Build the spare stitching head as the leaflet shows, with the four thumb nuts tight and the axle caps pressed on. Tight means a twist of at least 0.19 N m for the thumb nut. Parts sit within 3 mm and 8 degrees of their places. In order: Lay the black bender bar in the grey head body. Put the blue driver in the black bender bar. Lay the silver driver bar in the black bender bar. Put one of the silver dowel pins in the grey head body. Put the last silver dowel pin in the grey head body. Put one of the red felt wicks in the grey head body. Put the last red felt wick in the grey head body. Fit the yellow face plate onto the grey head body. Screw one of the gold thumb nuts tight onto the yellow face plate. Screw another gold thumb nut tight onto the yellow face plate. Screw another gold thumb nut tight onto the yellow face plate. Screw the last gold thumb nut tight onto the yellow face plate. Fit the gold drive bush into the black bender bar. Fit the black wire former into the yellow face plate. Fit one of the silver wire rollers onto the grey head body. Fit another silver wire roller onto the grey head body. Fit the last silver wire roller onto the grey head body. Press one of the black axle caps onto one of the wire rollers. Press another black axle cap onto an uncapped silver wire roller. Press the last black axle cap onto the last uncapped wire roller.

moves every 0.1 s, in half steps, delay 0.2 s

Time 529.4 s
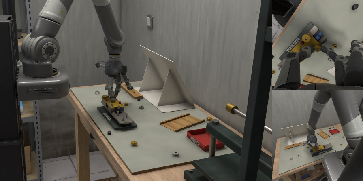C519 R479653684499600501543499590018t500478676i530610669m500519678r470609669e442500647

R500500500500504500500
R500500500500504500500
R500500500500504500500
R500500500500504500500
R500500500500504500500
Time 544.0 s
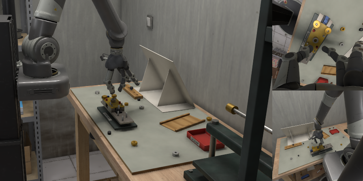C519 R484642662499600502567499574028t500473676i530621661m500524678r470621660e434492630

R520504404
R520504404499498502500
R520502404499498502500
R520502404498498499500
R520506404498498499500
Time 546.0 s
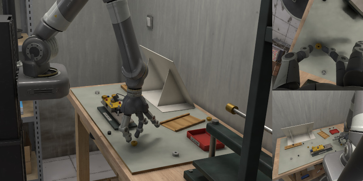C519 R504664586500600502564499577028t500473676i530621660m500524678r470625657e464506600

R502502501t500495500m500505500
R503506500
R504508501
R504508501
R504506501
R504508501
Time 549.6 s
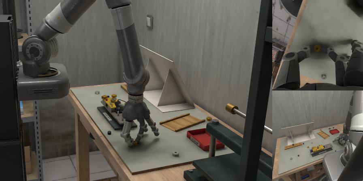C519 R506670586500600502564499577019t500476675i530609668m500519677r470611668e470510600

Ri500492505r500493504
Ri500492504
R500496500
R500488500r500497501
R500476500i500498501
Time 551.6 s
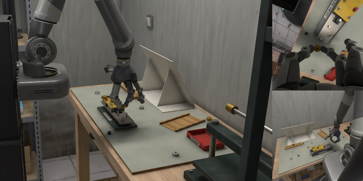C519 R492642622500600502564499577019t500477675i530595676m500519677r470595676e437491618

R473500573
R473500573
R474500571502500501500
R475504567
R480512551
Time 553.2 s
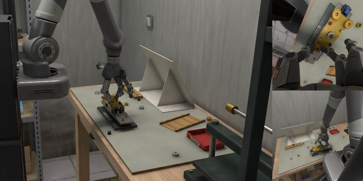C519 R480648652499600502564499577019t500477675i530595676m500519677r470595676e437493630

R497504498
hold
R498502499
R498504499
R500504500
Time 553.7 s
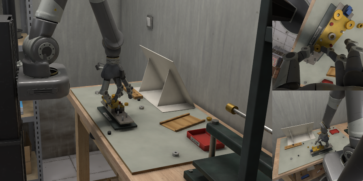C519 R479649652499600502564499577019t500477675i530595676m500519677r470595676e437493631

R500502500
R500502500
R500504500
R500504500
R500504500
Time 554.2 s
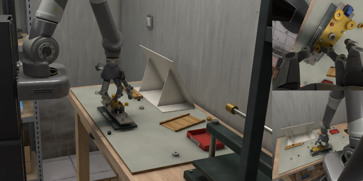C519 R479650652499600502564499577019t500477675i530595676m500519677r470595676e438494631

hold
R500502500
R500504500
R500504500
R500502500
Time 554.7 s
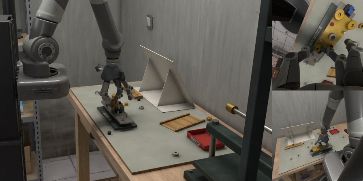C519 R479651652499600502564499577019t500477675i530595676m500519677r470595676e439494632

R500502500
R500504500
R500504500
hold
hold
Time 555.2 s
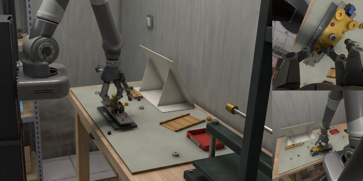C519 R479652652499600502564499577019t500476675i530595676m500519677r470595676e440495632

R500502500
R500502500500502500500
R500502500500508500500
R501502498500516500500
R501502498500524500500
R500502500500534500500
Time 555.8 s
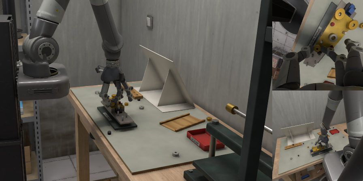C519 R479652652500600502567499574019t500476675i530595676m500519677r470595676e440495633

R500502500499542502500
R500502500499546502500
R500502500500550500500
R500500500500550500500
R500500500500544500500e492502517
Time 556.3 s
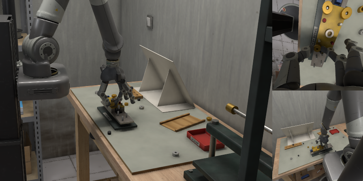C519 R478652651500600502587499549019t500476675i530595676m500519677r470595676e439495635

R500502500500536500500e493502515
R500502500500528500500
R500500500500520500500
R500500500500510500500
hold
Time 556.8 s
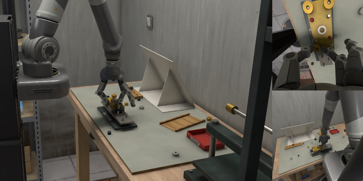C519 R478652651500600502599499512019t500476675i530595676m500519677r470595676e437495638

hold
R500502500t500504499m500494498
Rt500501500m500499500
R500502500500494500500t500498500m500501500
R500502500500484500500m500501500
R500502500500470500500
R500500500500458500500
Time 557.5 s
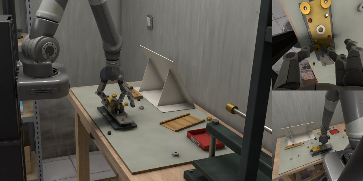C519 R478653651500600502600499509021t500475675i530595676m500520677r470595676e437495638

R500498500500446500500
R500498500500436500500
R500500500500434500500
R501500498500442500500t500501500
R501500498500454500500
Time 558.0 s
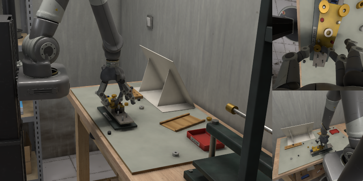C519 R479653652500600502582499557023t500474675i530595676m500521677r470595676e439495634

R500500500500466500500
R500500500500480500500
R500500500500492500500
Rm500499499
hold
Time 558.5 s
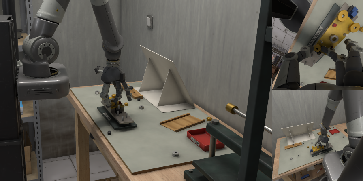C519 R479653652499600502558499582023t500475675i530595676m500521677r470595676e440495633

hold
Ri500530481m500502501r500530481
Rt500503499i500527483m500496499r500527483
Rt500507498i500513492m500491498r500513492
Rt500509497i500494504m500488496r500495504
R498500499500506500500i500492506r500492506
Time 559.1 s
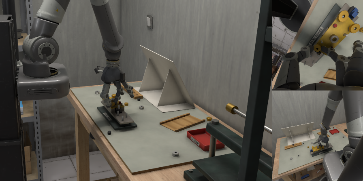C519 R479653652499600502558499582022t500475675i530619662m500521677r470619662e441495633

R498500499500516500500t500508498i500492505m500489497r500492506
R500500500500530500500i500492505m500488496r500493505
R500500500500544500500i500492505r500493504
R499500502500556500500i500492505r500497502
R499500502500564500500t500508497i500492504r500498501
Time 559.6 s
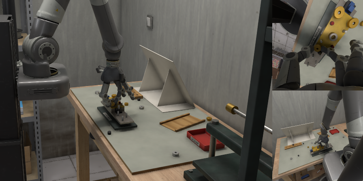C519 R479653652500600502571499570019t500477675i530607670m500520677r470608670e440495633

R500500500500566500500r500497502
R500500500500560500500
R500500503500548500500i500496502r500498501
R500500503500534500500
R502498501500520500500
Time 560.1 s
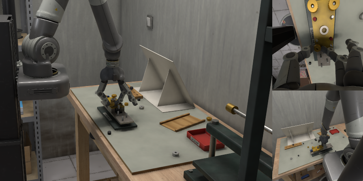C519 R478653650500600502599499515019t500477675i530597675m500519677r470603673e437495638

R502498501500508500500i500499500r500499501
hold
hold
Rt500504499m500494498r500500499
R500500503t500501500m500499500r500501499
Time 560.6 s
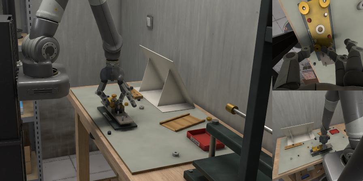C519 R478653650500600502600500505019t500477675i530594676m500519677r470602674e437495638

R500500503500494500500t500498500m500501500
R502500501500482500500t500499500m500501500
R502500501500468500500
R500500500500456500500
R501500498501444498500
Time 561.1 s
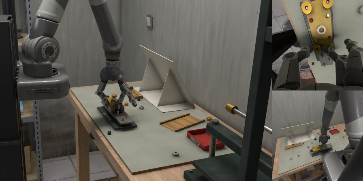C519 R478653651500600502598500519023t500475676i530594676m500521677r470603673e438495638

R501500498501434498500
R500500500500434500500
R500500500500440500500t500501499
R500500500500452500500
R498500499500466500500
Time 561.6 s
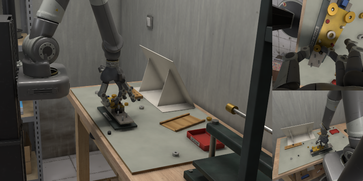C519 R479653652500600502571499570023t500475675i530594676m500521677r470603673e440495633

R498500499500480500500
R499500502500492500500
hold
hold
hold
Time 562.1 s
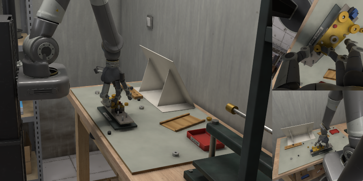C519 R479653653500600502557499582023t500475675i530594676m500522677r470603673e441495632

Rt500499500i500530481r500521484
Rt500503500i500527484m500494499r500518487
Rt500507498i500512493m500489496r500506495
Rt500508498i500494504m500488496r500492506
R498500499500506500500t500508498m500488496r500492506
R498500499500516500500i500492505r500492505
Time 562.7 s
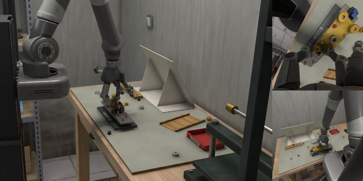C519 R479653653500600502557499582020t500476675i530615665m500520677r470615665e441495632

R498500499500530500500i500492505r500492505e493500512
R500500500499544502500i500492505r500492505e490500515
R500500500499556502500i500492505m500487496r500492505e492502514
R500498500500566500500t500508498i500493504r500492504e490500515
R500498500500566500500e490500515
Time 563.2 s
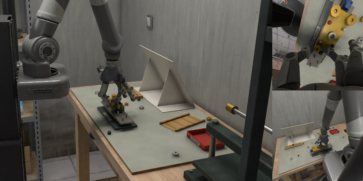C519 R478653652500600502578499563020t500477675i530604672m500520677r470604672e439495634

R500500500500558500500e492502514
R500500500500548500500i500498501r500497501e491502511
R500500500500534500500e494500508
R500500500500520500500e498500506
R500500500500508500500
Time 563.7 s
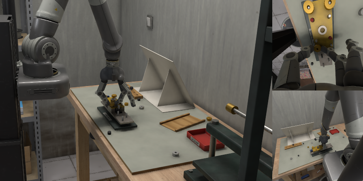C519 R478653651500600502599499512020t500477675i530598675m500520677r470596676e437495638

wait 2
Rt500504499m500494498
Rt500501500m500499500
Rt500498500m500501500
Rm500502500
R500500500
hold
R500500500500494500500
R500500500500484500500
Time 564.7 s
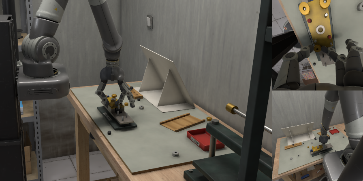C519 R478653651500600502600499506024t500474676i530598675m500522678r470595676e437495639

R500500500500470500500
R500500500500456500500
R501500498500444500500
R501500498500436500500i500506497m500501500r500507497
R500500500501436498500i500516491r500518490
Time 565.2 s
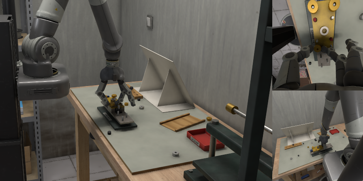C519 R478653651500600502596499529024t500474676i530598675m500522678r470595676e438495637

R500500500501440498500t500499500i500520487r500520488
R498498499500452500500i500511492m500501500r500516490
R500500500500466500500i500505496r500509493
R500500500500480500500r500507495
Ri500506495r500506495
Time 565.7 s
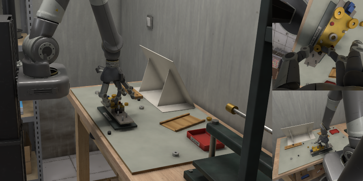C519 R479652652500600502562498578026t500474676i530613667m500523678r470617664e440495633

Ri500506495
Rr500502498
Rr500504496
Ri500510492r500504497
Rt500503499i500508493m500495499r500502498
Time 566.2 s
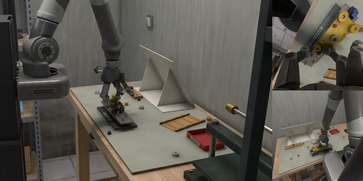C519 R479653652500600502558498582027t500474676i530615665m500524678r470621660e440495632

Rt500503500i500508493m500498500r500502498
Rt500502500i500505496m500498500
Rt500505499i500501499m500493498r500496503
Rt500508498i500495504m500488496r500493506
R500500500500504500500t500508497i500492506r500492506
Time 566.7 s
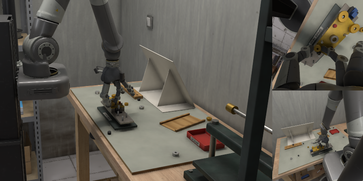C519 R479653652500600502558499582021t500476675i530623659m500521677r470623659e440495632

R500500500500516500500t500509497i500492506m500487496r500492506
R500500500499530502500i500492506r500492506
R500500500499542502500i500492505r500492505
R500500500500556500500i500492505r500492505
R500500500500566500500i500492505r500492505
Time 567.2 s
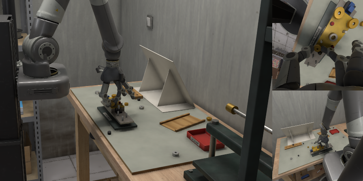C519 R479653652499600502574499567019t500477675i530611668m500519677r470610668e440495634

R499500502500564500500i500492505r500492505
R499500502500558500500i500492504r500492504
R500500500500548500500
R500500500500534500500i500496501r500496502
R499500502500520500500i500496501r500496501
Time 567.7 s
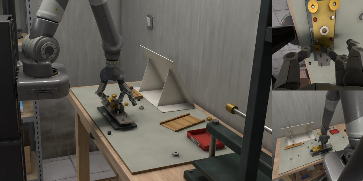C519 R478653651500600502599499516019t500477675i530598675m500519677r470598675e437495638

hold
hold
Rt500506498m500490497
Rt500502499i500501500m500497499r500501500
Rt500499500m500501500
Rt500498500m500502500
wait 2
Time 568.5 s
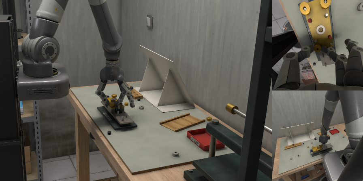C519 R477653651501600502600499507022t500476675i530595676m500522678r470595676e437495638

Rt500499500i500502499m500501500r500502499
R501500498500490500500t500500499
R501500498500478500500t500501500i500501499
R500498500500462500500t500499500i500513493r500513493
R500498500500450500500i500513493r500513493
R500500500500440500500i500511494r500511494
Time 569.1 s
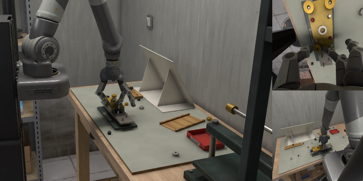C519 R478653651500600502597499524024t500475675i530600674m500523678r470599674e438495637

R500500500500434500500i500506496r500506496
R501500498500438500500i500509494m500501500r500510494
R501500498500446500500i500511492r500511492
R500500500500460500500i500510493r500509493
R500500500500472500500i500507494r500505496
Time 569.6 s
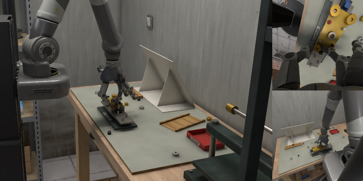C519 R479652652500600502568499573026t500474675i530617663m500524678r470619662e440495633

R498500499500486500500r500503497
Ri500501499r500505496
Ri500505496
Ri500505496r500503497
Rt500503501m500497501
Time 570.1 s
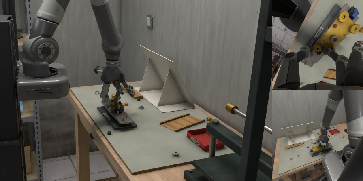C519 R479653652500600502558499582026t500474675i530622660m500524678r470623658e440495632

Rm500496501r500501499
Rt500504500m500496500
Rm500495498r500499501
Rt500506498i500498502m500490496r500493506
Rt500508497i500493506m500486495r500493506
R500500500500502500500i500490508m500487495r500492506
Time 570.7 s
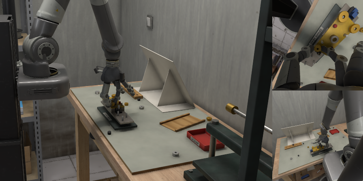C519 R479652652499600502558499582021t500476676i530623659m500521678r470624658e440495632

R500500500500510500500t500508497i500490507m500487495r500492506
R500500500500522500500t500509497i500493505m500485495r500492506
R500500500500538500500i500493505r500492505e491500511
R500498500502550501500i500492505r500492505e489500514
R500498500502560501500i500495503m500486495r500492505e490500515
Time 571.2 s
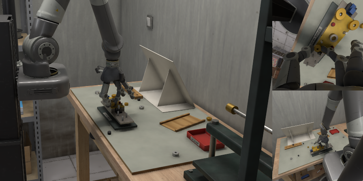C519 R479653652500600502568499574019t500477675i530611668m500520678r470611667e440495633

R500500500500566500500r500492505e490500515
R500500500500562500500i500497501m500487495r500492504
R500498500500554500500
R500500500499542502500i500496502r500496502
R500500500500528500500i500495502r500497501
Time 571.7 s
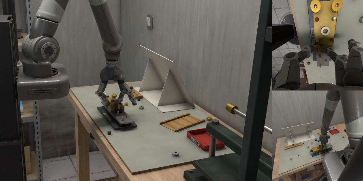C519 R478653651500600502598499519019t500477676i530602673m500520678r470598675e437495637

R502498501500514500500
Ri500496502
R500500500
hold
Rt500507498i500499500m500491497
Rt500502499m500497499
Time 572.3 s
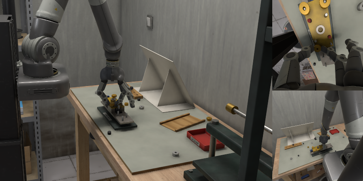C519 R478653650500600502600500506019t500477676i530596676m500520678r470595676e437495639

Rt500499500i500501499m500501500
Rt500498500m500502500
Rt500498500i500501500m500502500
Rt500498500
R500500500500498500500
R500500500500490500500i500503498m500501500r500504498
R500500500500478500500i500515491m500501500r500515492
R500500500500462500500i500519489m500501500r500520489
R500500500500450500500i500519487m500501500r500519488
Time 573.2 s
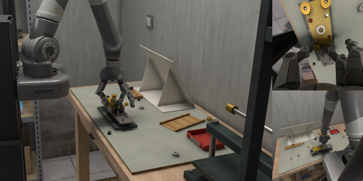C519 R478653651500600502599500512026t500474676i530598674m500523678r470597675e437495638

R500500500501440498500i500513490r500514490
R500500500501434498500i500509493r500510492
R501500498500438500500
R501500498500446500500i500502498r500503497
R498500499500460500500
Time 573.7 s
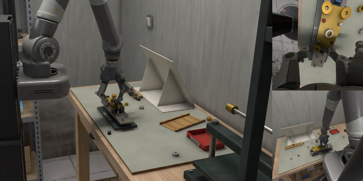C519 R478653652500600502578499562027t500473676i530623658m500524678r470622659e439495634

R498500499500472500500i500501499r500501499
R500500500500486500500
hold
hold
hold
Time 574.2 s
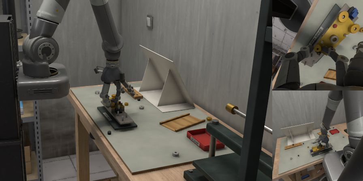C519 R479653652499600502557499582027t500473676i530625657m500524678r470624657e440495632

Rt500501500m500498500
Rt500504499i500497502m500494498r500498502
Rt500503500i500499500m500497500r500501500
Rt500502499m500497499r500500501
Rt500505499i500497503m500492498r500497503
Rt500508497i500496504m500487495r500493506
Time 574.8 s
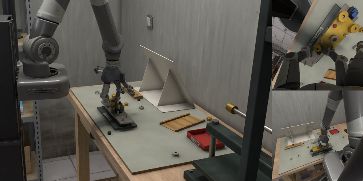C519 R479653652499600502558499582023t500475676i530623658m500521678r470624657e440495633

R500500500500506500500t500509497i500492506m500487495r500493506
R498498499500516500500t500509497i500492506m500487495r500492506
R498498499500530500500i500492506r500492506
R498500499500544500500i500492505r500492506
R500498500499554502500i500492505r500492505
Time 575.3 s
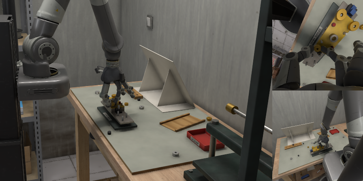C519 R479653652500600502565499576019t500477675i530615664m500520677r470615665e440495633

R499498502499564502500i500492505r500493504
R499500502500566500500i500492505
R500498500500560500500i500492504r500494503
R500498500500548500500i500492504r500494503
R500498500500534500500i500493503r500494503
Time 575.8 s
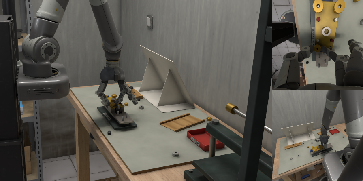C519 R478653651500600502597500523019t500477675i530601673m500520677r470604672e438495637

R500498500500520500500r500495503
R500500500500508500500r500495502
hold
hold
Rt500506498m500490497
